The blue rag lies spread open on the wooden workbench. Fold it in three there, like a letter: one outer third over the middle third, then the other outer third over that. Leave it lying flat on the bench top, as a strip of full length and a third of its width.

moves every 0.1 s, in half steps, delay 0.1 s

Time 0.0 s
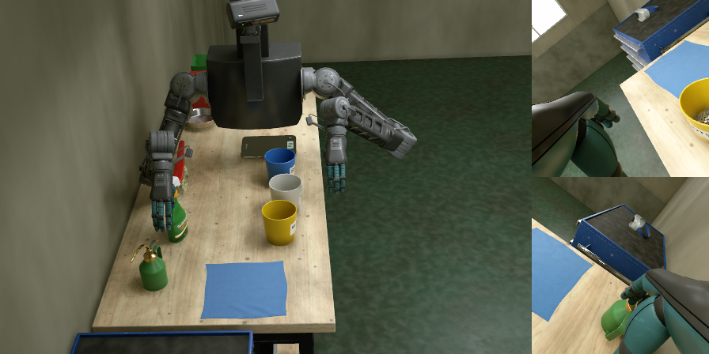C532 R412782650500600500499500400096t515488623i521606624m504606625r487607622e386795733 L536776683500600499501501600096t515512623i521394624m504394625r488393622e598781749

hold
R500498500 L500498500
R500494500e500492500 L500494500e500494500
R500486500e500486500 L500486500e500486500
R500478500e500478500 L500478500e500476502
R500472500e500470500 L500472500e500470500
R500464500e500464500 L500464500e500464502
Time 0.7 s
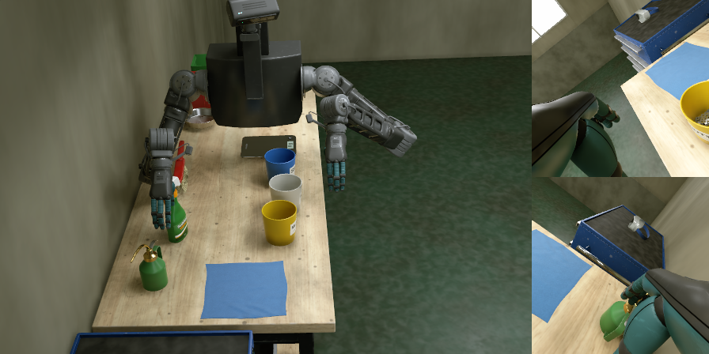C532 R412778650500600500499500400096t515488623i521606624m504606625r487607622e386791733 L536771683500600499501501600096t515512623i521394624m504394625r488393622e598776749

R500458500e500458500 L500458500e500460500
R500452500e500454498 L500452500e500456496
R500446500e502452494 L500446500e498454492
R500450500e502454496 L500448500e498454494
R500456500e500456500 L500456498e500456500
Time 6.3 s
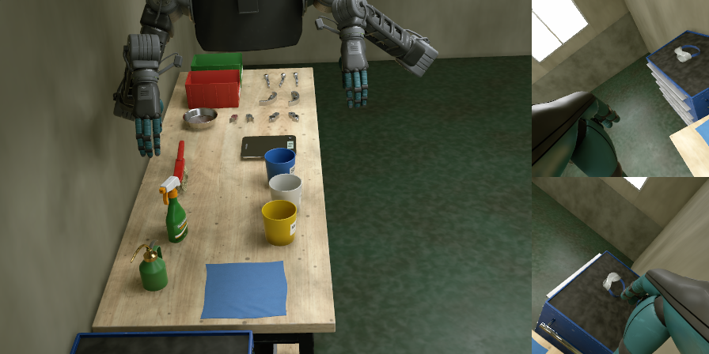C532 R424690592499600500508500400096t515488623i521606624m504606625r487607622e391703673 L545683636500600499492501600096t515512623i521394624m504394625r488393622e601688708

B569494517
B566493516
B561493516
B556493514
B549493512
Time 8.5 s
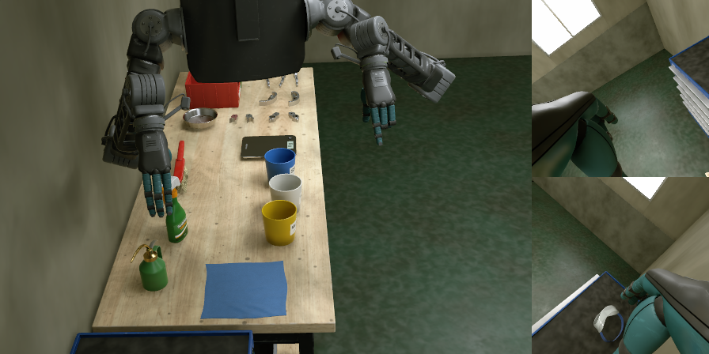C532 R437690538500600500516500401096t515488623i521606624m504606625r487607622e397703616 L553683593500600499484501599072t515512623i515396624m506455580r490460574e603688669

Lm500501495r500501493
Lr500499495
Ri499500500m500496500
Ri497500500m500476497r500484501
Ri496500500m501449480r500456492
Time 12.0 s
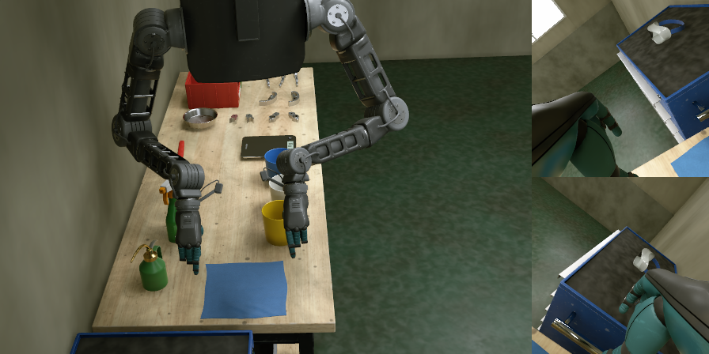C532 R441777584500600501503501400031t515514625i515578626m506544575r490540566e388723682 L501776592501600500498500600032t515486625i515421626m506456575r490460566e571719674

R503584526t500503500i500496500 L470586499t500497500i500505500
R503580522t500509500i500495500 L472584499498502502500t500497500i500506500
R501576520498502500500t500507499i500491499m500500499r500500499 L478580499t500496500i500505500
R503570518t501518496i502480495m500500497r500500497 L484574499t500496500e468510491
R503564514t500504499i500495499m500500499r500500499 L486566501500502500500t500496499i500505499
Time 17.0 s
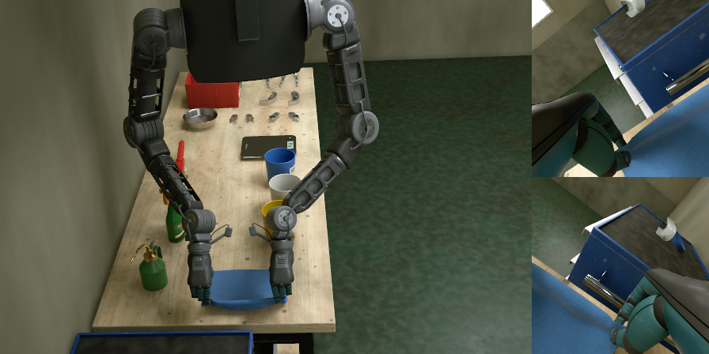C532 R443813591500600500500500400000t515538623i517553624m506545563r490544555e395725682 L492813590500600500500500600000t515462623i517447624m507455563r490457555e553724671

Lt501492498i501507498
hold
hold
Lt501491497i501508497
hold
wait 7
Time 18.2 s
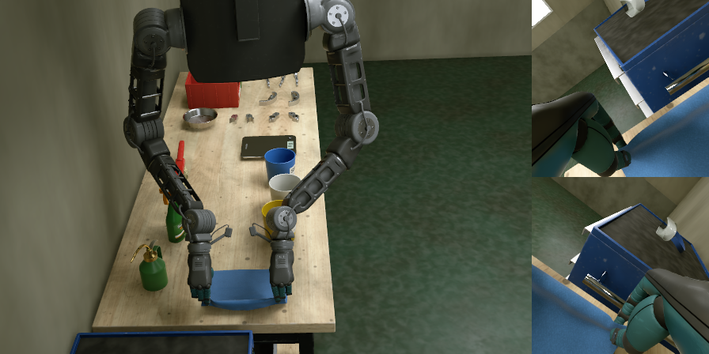C532 R443813591500600500500500400000t515538623i517553624m506545563r490544555e395725682 L492813590500600500500500600000t515462624i517447624m507455563r490457555e553724671

hold
hold
hold
hold
hold
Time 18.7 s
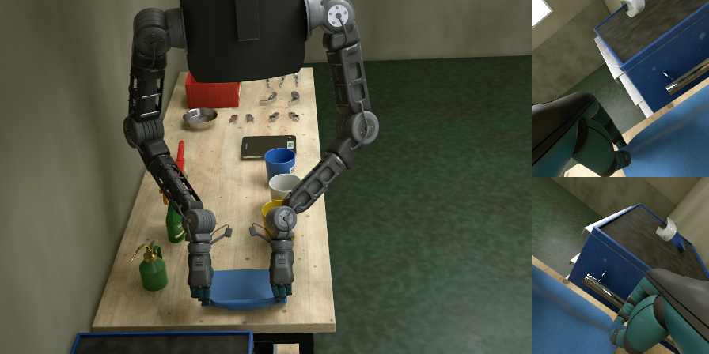C532 R443813591500600500500500400000t515538623i517553624m506545563r490544555e395725682 L492813590500600500500500600000t515462624i517447624m507455563r490457555e553724671

hold
hold
hold
hold
hold
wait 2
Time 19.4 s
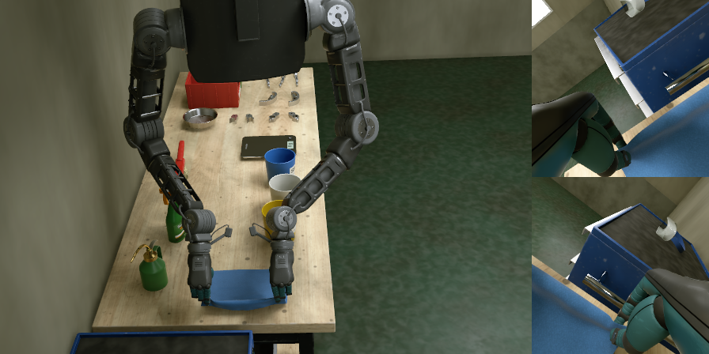C532 R443813591500600500500500400000t515538623i517553624m506545563r490544555e395725682 L492813590500600500500500600000t515462624i517447624m507455563r490457555e553724671

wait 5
Rt501507498
hold
Ri501493498
Rt501508498
hold
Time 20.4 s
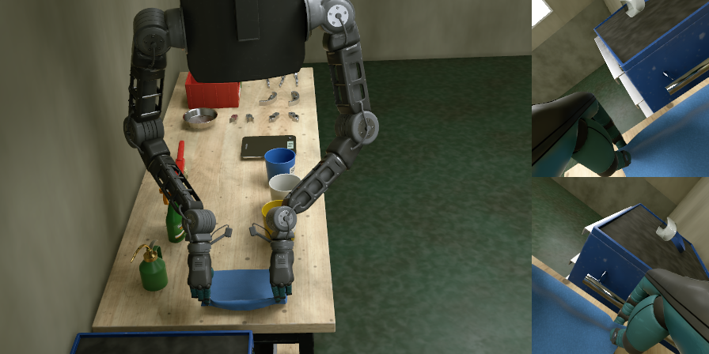C532 R443813591500600500500500400000t515538623i517553624m506545563r490544555e395725682 L492813590500600500500500600000t515462624i517447624m507455563r490457555e553724671

Ri501492497
Rt501509497
hold
hold
hold
hold
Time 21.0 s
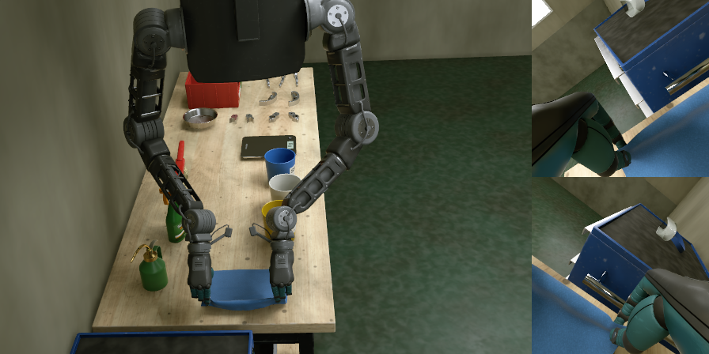C532 R443813591500600500500500400000t515538623i517553624m506545563r490544555e395725682 L492813590500600500500500600000t515462624i517447624m507455563r490457555e553724671

hold
hold
hold
hold
hold
hold
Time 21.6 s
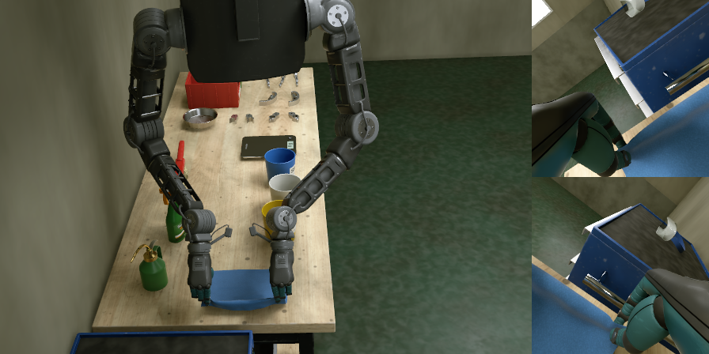C532 R443813591500600500500500400000t515538623i517553624m506545563r490544555e395725682 L492813590500600500500500600000t515462624i517447624m507455563r490457555e553724671

hold
hold
hold
hold
hold
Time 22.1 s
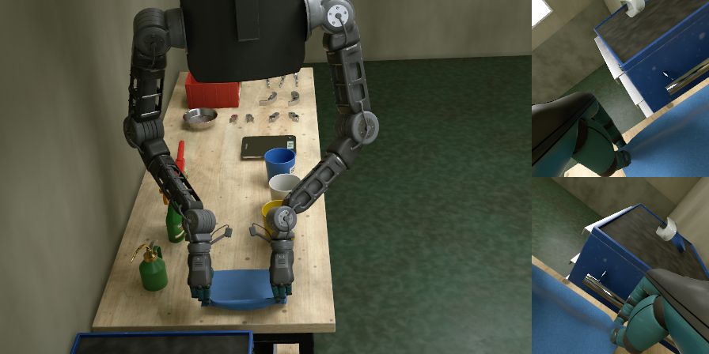C532 R443813591500600500500500400000t515538623i517553624m506545563r490544555e395725682 L492813590500600500500500600000t515462624i517447624m507455563r490457555e553724671

hold
hold
hold
hold
hold
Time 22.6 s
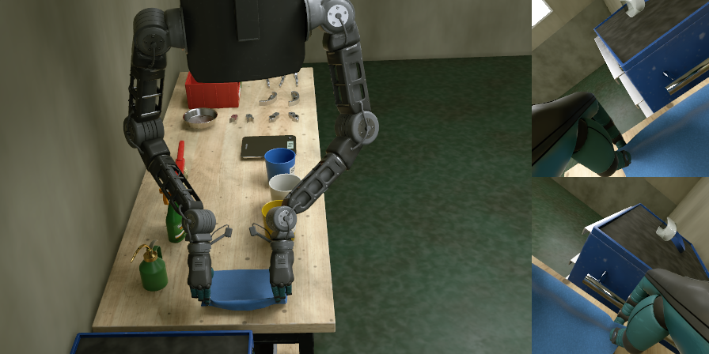C532 R443813591500600500500500400000t515538623i517553624m506545563r490544555e395725682 L492813590500600500500500600000t515462624i517447624m507455563r490457555e553724671

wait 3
R501506522 L499506524
R500512544 L500512546
R501518558 L501516558
R500516548e497494530 L500514548
R500514536 L500514536
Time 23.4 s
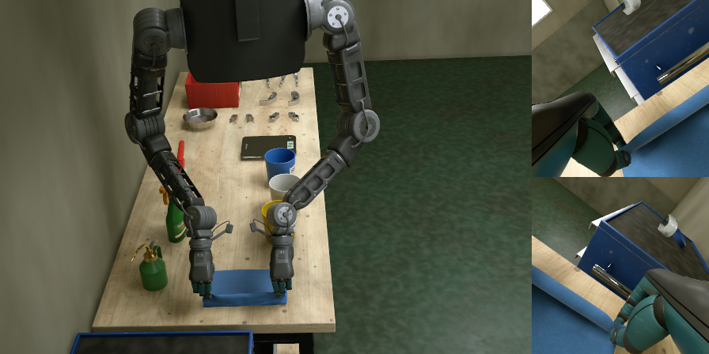C532 R443816601500600500500500400000t515538623i517553625m506545563r490544555e395724689 L492815600500600500500500600000t515462624i517447624m507455563r490457555e555725677

R499514528 L501516530
R501510518t501506498i501495498m500500502r500499502 L501510516t501494498i501505498m500500502r500501502
Rt500499500i500502500m500500504r500499505 L500504506t500501500i500498500m500500504r500501505
R498500500t500496501i499507501m500498508r500496508 L498500500t500505501i499493501m500502508r500502509
Rt500495501i499508501m500499509r500498508 Li499493501m500501509r500502508
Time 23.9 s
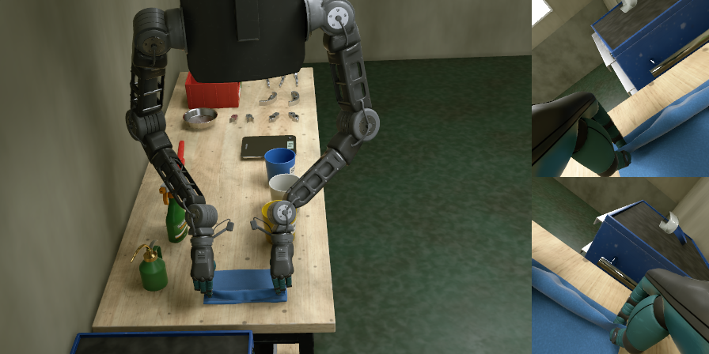C532 R443818605500600500500500400000t515536624i516557625m507543569r490540562e395724692 L492818604500600500500500600000t515464624i516443625m507457569r490459562e555725680

R500500502 Lr500501505
Rt500495500i499505500m500500502r500500503 Lt500505500i499495500m500500502r500500502
Rt500496500m500500502 L500498500m499500501r500500501
R500498502t500494500i499505500 L500496502t500506500i499495500
R500492502 L502492504i500496500
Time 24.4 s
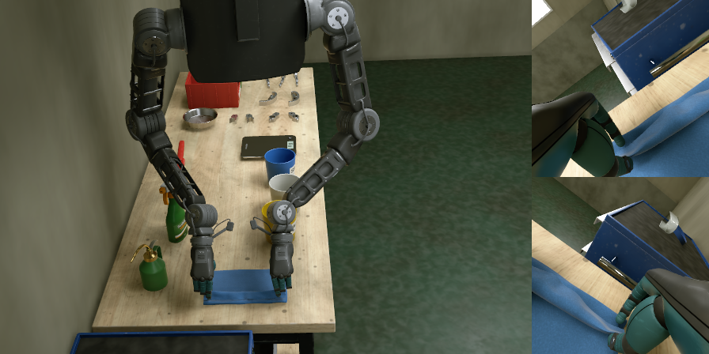C532 R443818605500600500500500400010t515529624i515565625m507543575r490540566e395723692 L492817604500600500500500600010t515471624i515436625m506457574r490460566e555725680

R500486502i500503500 L500486502
R500480492 L500480492e512496491
R499478482 L499480482
R501484468 L501484468
R500494464 L500494464
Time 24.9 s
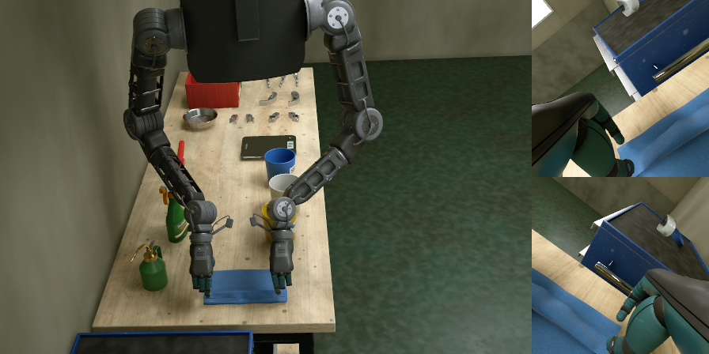C532 R443814602500600500500500400012t515527624i515566625m507543575r490540566e394723691 L492813601500600500500500600013t515473624i515434625m506457574r490460566e557725678

R499498474 L501498472
hold
hold
hold
R502520500 L500520498
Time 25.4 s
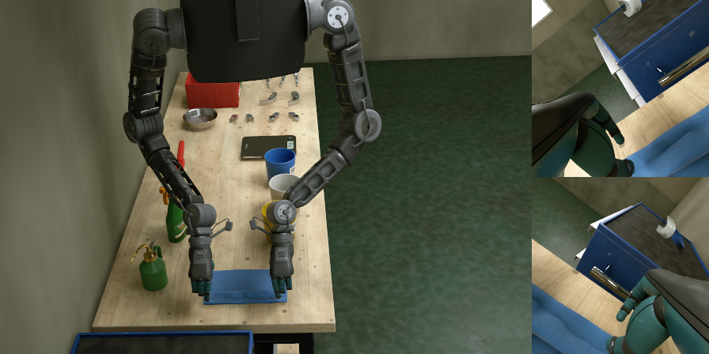C532 R443814599500600500500500400012t515527624i515566625m507543575r490540566e394724688 L492813598500600500500500600013t515473624i515434625m506457574r490460566e555724676

R502540500 L500540498
R502542502 L500542500
R500530502t500501500i500499500 L500528500t500497500i500503500
R500516504t500505499i500496499m500500499r500500499 L500516502t500495499
R500508506t500505500i500496500r500501500 L500506504t500495500
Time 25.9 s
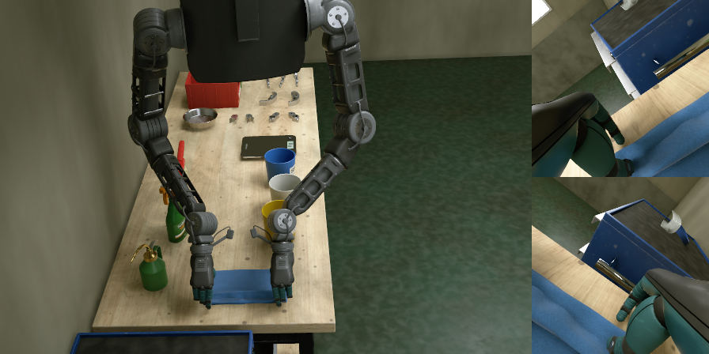C532 R443821599500600500500500400010t514528624i515564625m507543574r490540566e398725687 L492820597500600500500500600010t514471624i516436625m506457574r490460566e551725675

R498508508t501499500i500496500r500501500 L500506508t501495500i500504500
R498508510r500500501 L502506510t501498500i500502500
R496508510i500496500 L502506510t502493498i501507498m500500498r500500498
R499506512i500496500 L503506512t501496500i500504500m500500501r500500501
R499506512i500496500 L500506510
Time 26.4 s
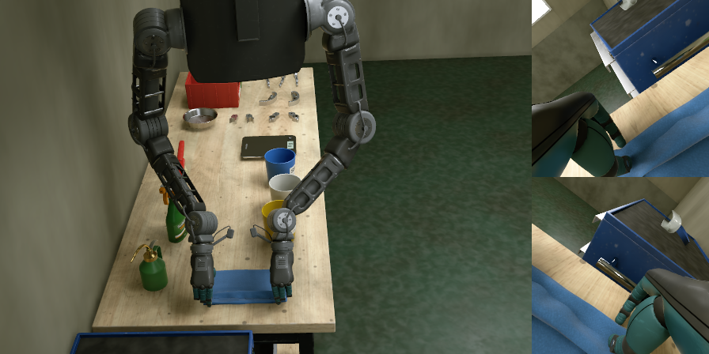C532 R443821600500600500500500400005t515531623i516559625m507543574r490540567e398725688 L492820599500600500500500600000t514465623i516442625m506457573r490460566e551725676

Rt500496501i500499500 L500504508r500500501
Rt501501501i501496499r500500499 Lt501498501i500503501
Rt501506499i502492497m500500497r500500497 L502506506t501501500i500501500
R498506508t501508498i502490496 Lt501496499i501506498m500500499r500500499
Rt501507498i501492497m500500497r500500497 Lt502491497i502511496m500500497r500500497
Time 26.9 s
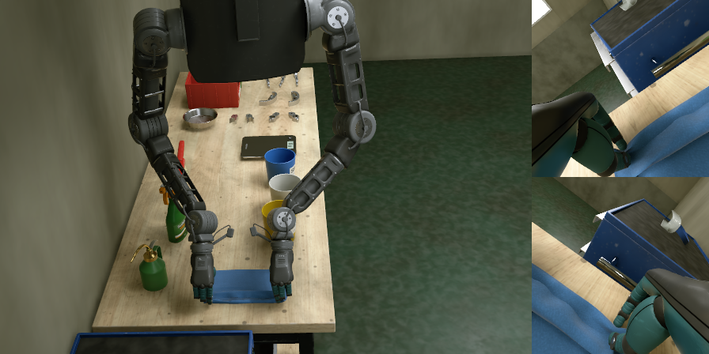C532 R443821601500600500500500400000t515535622i517551623m507544572r490540564e398725688 L492820600500600500500500600000t514463623i516444625m506457574r490460566e552725677

Rm500500497r500500497 Lt502489497i502511496
Rm500500497r500500497 Lm500500497r500500497
R500502502m500500497r500500497 L502502502m500500497r500500497
R500490504t501505499m500500497r500500497 L502490506m500500497
R498474508i501496499m500500497 L502474508m500500497r500500497
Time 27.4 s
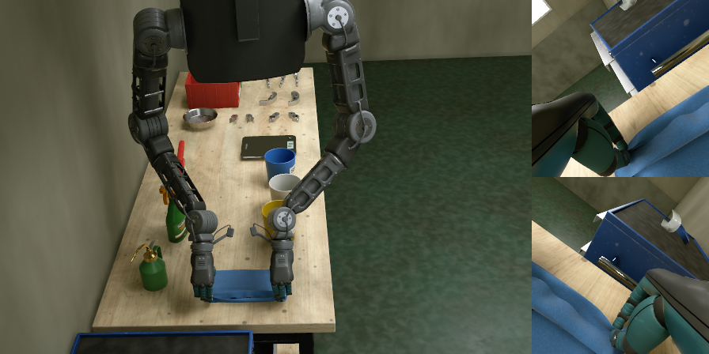C532 R443820602500600500500500400000t515536622i517551623m507544567r490540560e397725689 L492820600500600500500500600000t514461623i517447625m506457570r490460561e552725677

R499458516m500500497r500501497e475488519 L501458516m500500497r500500497e531494513
R499452524t501505499i501495499m500500497e473486525 L499452522m500500497e535494516
R499456532t501506499m500501498e477484533 L499456534m500500497r500499497e533496525
R500464538i501495498m500501498r500501499e484484535 L500464538m500500497e527496527
R499480526t501507498i501494498e491490522 L499480526
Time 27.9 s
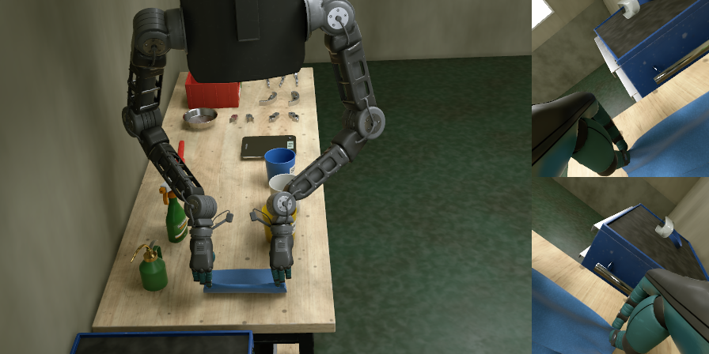C532 R443810609500600500500500400000t515536623i518550624m507545563r490542557e391721696 L493809607500600500500500600000t514461623i517447625m506456565r490459557e560724682

Rt501507498r500501499e498496508 L498492508m500499498r500499499
R500500498r500501499 L500500500
Ri500493498 Lr500498499
Rt500508498
R500500500
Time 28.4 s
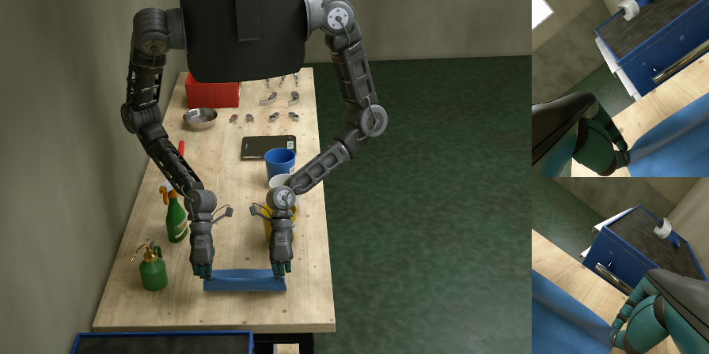C532 R443809610500600500500500400000t515535624i517549624m507545563r490543555e391720698 L493808608500600500500500600000t514461623i517447625m506455563r490456555e561724683

Rt501510497i501493497 Lm500500499
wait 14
R501508474 L499508474
R500518448 L500518448
R501528428 L501528428
R501538434 L501538432
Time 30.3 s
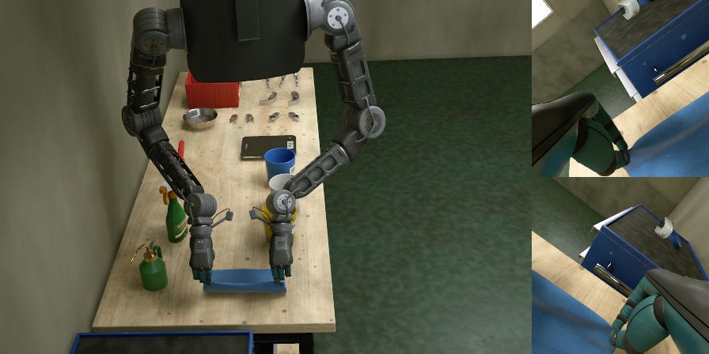C532 R443812601500600500500500400000t515536624i517549624m507545563r490543555e394723690 L492811599500600500500500600000t515461623i517447625m506455563r490456555e556724677

R502540446 L500540446
R500532458 L500534458
R499520478t501508498i501496498m500500502r500499503 L501520478t501494498i500506498m500500502r500501502
Rt500502500i499505501m500499507r500499505 Lt501501500i500498500m500501507r500501505
Rt500498501i499510501r500496507 Lt501506501i499494501m500500507r500504508
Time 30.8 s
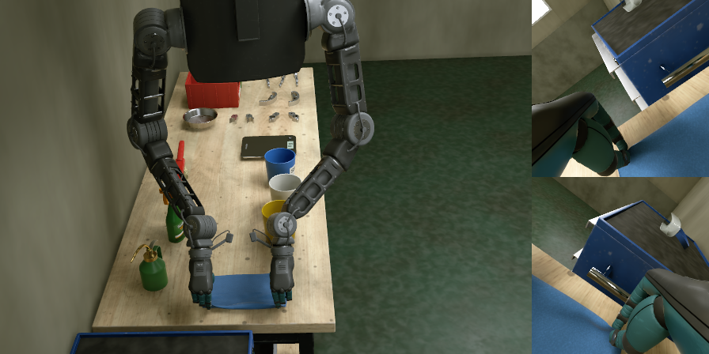C532 R442819592500600500500500400000t515536623i517550624m507545564r490542557e398726681 L492818590500600500500500600000t514461623i516446625m506455564r490457557e549724670

Rt500497501i498510501m499499509r500498507 Lt501507501i499493501m500501509r500502508
Rt500496501r500499506
Rt500498500 Lt500502500r500500503
Ri500501500
Rt500497500i499503500 Lt500503500i500497500
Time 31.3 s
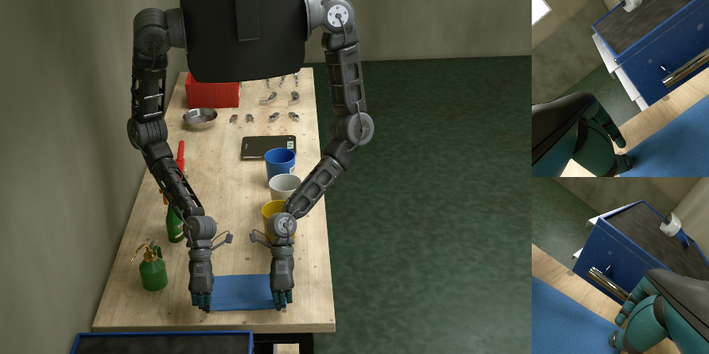C532 R442819592500600500500500400004t515533624i515561625m506543574r490540566e398726681 L492818590500600500500500600004t515467624i516439626m506457574r490460566e549724670

Ri500503500
R500498500
hold
R500498500t500496500i499504500 L500498500t500503500i499496500
R500492500 L500492500t500503500
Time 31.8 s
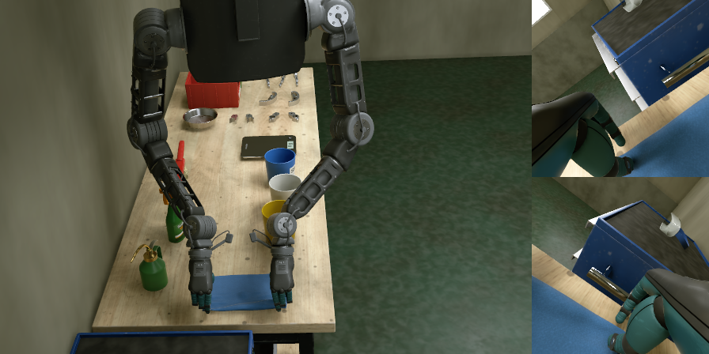C532 R443819592500600500500500400008t515530624i516564625m506544574r490540566e398726682 L492818590500600500500500600009t515470624i516436626m506457574r490460566e549724670

R500484502t500495500i499506500 L500484502t500505500i499495500
R501472512t500496500i500504500 L501472512t500504500i500496500e524498507
R499466526t500496500i500504500e477492525 L501464526t500504500i500496500
R498468552e474486543 L500466552t500503500
R499474574i500502500e479482561 L499474576
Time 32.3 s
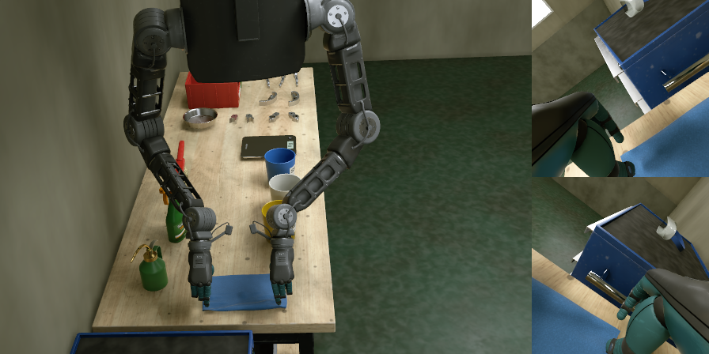C532 R442812597500600500500500400018t514523624i515570625m506543574r490540566e393724687 L492811596500600500500500600018t515476624i515430626m506457574r490460566e556724675

R500484592e485476573 L500484592
R500490594e489474573 L500490594
R498496588e493474566 L498496588
R499502576e498478554 L499500576
R502502544e501486532 L500502544
